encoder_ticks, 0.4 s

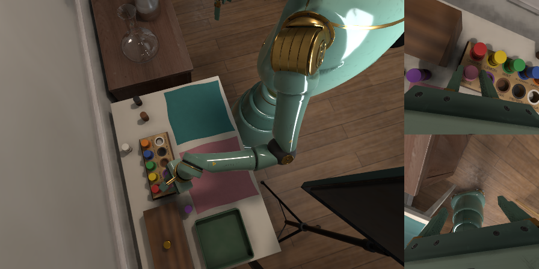R joints 89 33 -110 111 -126 84 -124, 391 -128 961, 0 0 -100, 0 -100 0, 110. L joints -25 23 48 104 49 -83 44, 212 650 886, 29 42 -86, 82 -58 -1, 36. Torso joints 423. Base. Camera 81 637 1738, 13 -25 -96, -88 -48 0
3059,2424,798,3306,612,3001,638,110,1766,2306,2599,3237,2605,1108,2550,36,423,0,0,2048

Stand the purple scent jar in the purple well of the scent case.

3059,2424,798,3306,612,3001,638,110,1751,2332,2639,3305,2679,1001,2606,36,423,0,0,2048
